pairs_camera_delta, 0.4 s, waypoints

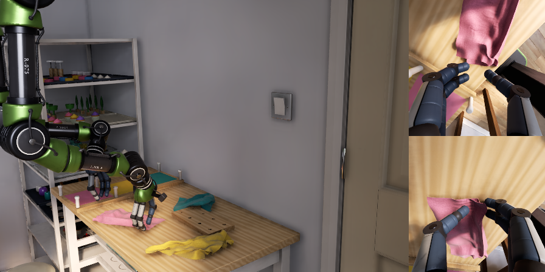R -203 297 1379, -5 97 25, -44 20 -88, 27, tips 0 -23 146, 12 22 147, -12 22 147. L -385 218 1499, 14 98 15, -29 19 -94, 26, tips 0 22 146, 12 -22 146, -12 -21 146. Base. Camera 1383, -3 -98 -21

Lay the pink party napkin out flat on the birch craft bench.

R: position x=+3 y=-16 z=-4 grip=-1 thumb thumb_x=+0 thumb_y=+1 thumb_z=+0 index index_x=+0 index_y=-1 index_z=+0 middle middle_x=+0 middle_y=-1 middle_z=+0 | L: position x=-1 y=-1 z=+5 grip=+32 thumb thumb_x=+0 thumb_y=+17 thumb_z=+0 index index_x=+0 index_y=-16 index_z=+0 middle middle_x=+0 middle_y=-17 middle_z=+0 | base forward=+0 left=+0 turn_left=+0.0
